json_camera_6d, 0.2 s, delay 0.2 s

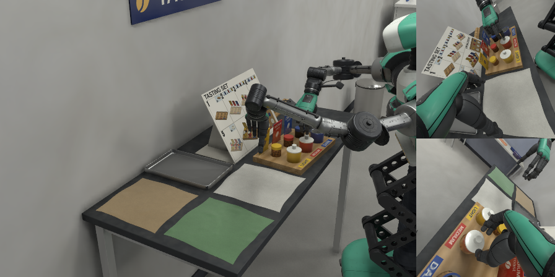R 396 -40 1822, 2 91 42, -53 37 -77, 38, tips 15 20 125, 24 74 126, 7 74 125, -10 40 66, -21 39 60. L 177 11 1519, 3 90 43, -16 42 -89, 96, tips 15 12 123, 21 -106 124, 4 -106 125, -13 -107 122, -28 -104 102. Base. Camera 1676, -3 -91 -42
{"right": {"position": [0.396, -0.040, 1.822], "rotation": [0.850, 0.206, -0.485, -0.527, 0.368, -0.766], "gripper": 0.038, "thumb": [0.015, 0.020, 0.125], "index": [0.024, 0.074, 0.126], "middle": [0.007, 0.074, 0.125], "ring": [-0.010, 0.040, 0.066], "little": [-0.021, 0.039, 0.060]}, "left": {"position": [0.177, 0.011, 1.519], "rotation": [0.986, 0.046, -0.160, -0.164, 0.423, -0.891], "gripper": 0.096, "thumb": [0.015, 0.012, 0.123], "index": [0.021, -0.106, 0.124], "middle": [0.004, -0.106, 0.125], "ring": [-0.013, -0.107, 0.122], "little": [-0.028, -0.104, 0.102]}, "base": [0.000, 0.000, 0.000]}

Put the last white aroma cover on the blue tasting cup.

{"right": {"position": [0.424, -0.069, 1.879], "rotation": [0.842, 0.213, -0.496, -0.540, 0.364, -0.759], "gripper": 0.038, "thumb": [0.015, 0.020, 0.125], "index": [0.024, 0.074, 0.126], "middle": [0.007, 0.074, 0.125], "ring": [-0.010, 0.040, 0.065], "little": [-0.021, 0.039, 0.059]}, "left": {"position": [0.178, 0.011, 1.520], "rotation": [0.986, 0.047, -0.160, -0.164, 0.423, -0.891], "gripper": 0.096, "thumb": [0.015, 0.012, 0.123], "index": [0.021, -0.106, 0.124], "middle": [0.004, -0.106, 0.125], "ring": [-0.013, -0.107, 0.122], "little": [-0.028, -0.104, 0.102]}, "base": [0.000, 0.000, 0.000]}
